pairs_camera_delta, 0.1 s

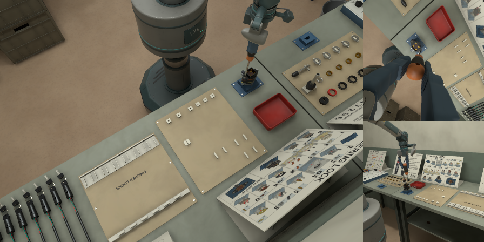R 226 -232 894, 3 47 88, -39 82 -43, 31. Camera 964, -5 -43 -90

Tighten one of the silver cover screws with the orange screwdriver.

position x=-3 y=+0 z=+3 rotation rx=+0.5 ry=+7.6 rz=+15.8 grip=-31
